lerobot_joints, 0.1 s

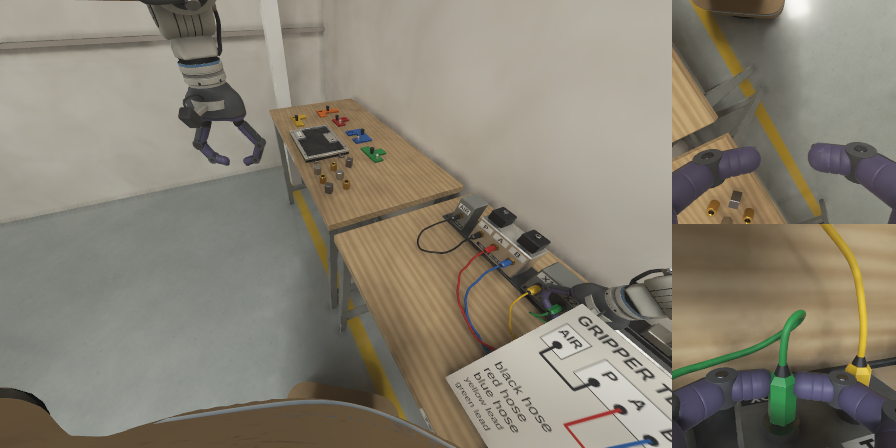R joints 72 73 -93 90 -52 -1 77, 396 -470 899, 27 15 -95, 83 46 31, 9, tips 0 -14 129, 0 12 128. L joints 136 12 -140 70 -73 54 52, 461 274 1201, 0 0 -100, -12 99 0, 28, tips 0 23 130, 0 -22 131. Torso joints 584. Base. Camera 94 13 1454, 68 11 -73, 15 -99 0
{"right_j1.pos": 72.4, "right_j2.pos": 72.9, "right_j3.pos": -93.1, "right_j4.pos": 90.3, "right_j5.pos": -52.2, "right_j6.pos": -1.2, "right_j7.pos": 76.6, "right_grip.pos": 7, "right_thumb_x.pos": 0.0, "right_thumb_y.pos": -14.3, "right_thumb_z.pos": 128.5, "right_index_x.pos": 0.0, "right_index_y.pos": 11.6, "right_index_z.pos": 128.4, "left_j1.pos": 136.3, "left_j2.pos": 12.2, "left_j3.pos": -140.2, "left_j4.pos": 69.8, "left_j5.pos": -72.9, "left_j6.pos": 54.1, "left_j7.pos": 52.2, "left_grip.pos": 23, "left_thumb_x.pos": 0.0, "left_thumb_y.pos": 22.9, "left_thumb_z.pos": 130.1, "left_index_x.pos": 0.0, "left_index_y.pos": -22.1, "left_index_z.pos": 130.6, "t1.pos": 584.2, "forward.pos": 0.0, "left.pos": 0.0, "turn_left.pos": 0.0}

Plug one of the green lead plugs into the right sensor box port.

{"right_j1.pos": 72.7, "right_j2.pos": 72.5, "right_j3.pos": -93.0, "right_j4.pos": 87.9, "right_j5.pos": -52.3, "right_j6.pos": -0.1, "right_j7.pos": 75.2, "right_grip.pos": 0, "right_thumb_x.pos": 0.0, "right_thumb_y.pos": 3.7, "right_thumb_z.pos": 115.5, "right_index_x.pos": 0.0, "right_index_y.pos": -13.2, "right_index_z.pos": 111.7, "left_j1.pos": 136.2, "left_j2.pos": 12.0, "left_j3.pos": -140.3, "left_j4.pos": 69.6, "left_j5.pos": -72.8, "left_j6.pos": 54.2, "left_j7.pos": 52.2, "left_grip.pos": 23, "left_thumb_x.pos": 0.0, "left_thumb_y.pos": 23.1, "left_thumb_z.pos": 130.1, "left_index_x.pos": 0.0, "left_index_y.pos": -22.1, "left_index_z.pos": 130.5, "t1.pos": 584.2, "forward.pos": 0.1, "left.pos": -0.1, "turn_left.pos": 0.0}
